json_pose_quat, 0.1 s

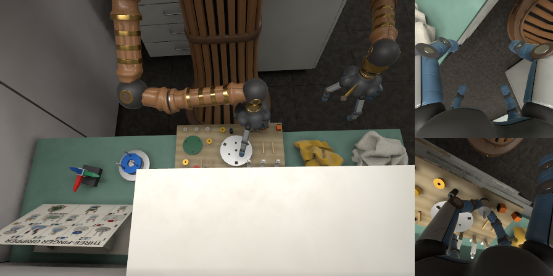R 433 117 72, 0 0 -100, 31 95 0, 23, tips 0 -20 178, 135 0 166, 0 23 179, -133 0 168. L 340 500 109, 0 0 -100, -1 -100 0, 150, tips 0 85 179, 85 0 179, 0 -84 179, -84 0 179. Base. Camera 861 50 1125, -33 -10 -94, -1 99 -10
{"right": {"position": [0.433, 0.117, 0.072], "rotation": [0.001, 0.159, 0.987, 0.001], "gripper": 0.023, "thumb": [0.000, -0.020, 0.178], "index": [0.135, 0.000, 0.166], "middle": [0.000, 0.023, 0.179], "ring": [-0.133, 0.000, 0.168]}, "left": {"position": [0.340, 0.500, 0.109], "rotation": [0.001, 1.000, -0.003, 0.000], "gripper": 0.150, "thumb": [0.000, 0.085, 0.179], "index": [0.085, 0.000, 0.179], "middle": [0.000, -0.084, 0.179], "ring": [-0.084, 0.000, 0.179]}, "base": [0.000, 0.000, 0.000]}

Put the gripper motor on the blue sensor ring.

{"right": {"position": [0.433, 0.117, 0.092], "rotation": [0.001, 0.159, 0.987, 0.000], "gripper": 0.009, "thumb": [0.000, -0.007, 0.171], "index": [0.127, 0.000, 0.171], "middle": [0.000, 0.002, 0.167], "ring": [-0.126, 0.000, 0.173]}, "left": {"rotation": [0.000, 1.000, -0.003, 0.000], "index": [0.084, 0.000, 0.179], "middle": [0.000, -0.085, 0.179], "ring": [-0.085, 0.000, 0.179]}}
